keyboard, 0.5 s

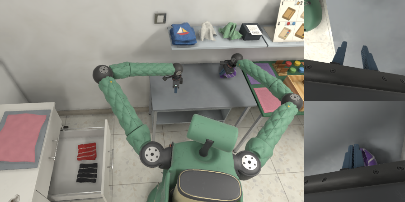R 620 1318 1316, -28 94 18, -24 -25 94, 2. L 220 1267 1088, 9 100 -2, 11 1 99, 36. Base. Camera 2120, 2 79 61, 100 -3 0

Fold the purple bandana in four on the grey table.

R> a23 r18 s53 e1 j6 z2 L> s1
